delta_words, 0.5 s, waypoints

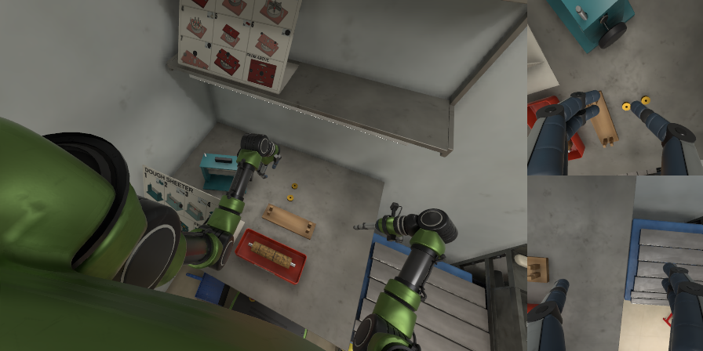R 426 805 261, 8 98 16, 96 -3 -27, 126, tips 0 -75 146, 12 74 147, -12 74 147. L 22 778 526, 0 100 0, 74 0 68, 42, tips 0 30 146, 12 -29 147, -12 -29 147. Base. Head 26 57. Camera 1834, 0 84 54, 100 0 0

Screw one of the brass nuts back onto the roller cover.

R right 0 L right 81 down 52 near 32 cw 20 open 2t500500500i500499500m500499500 B500500500 E499500
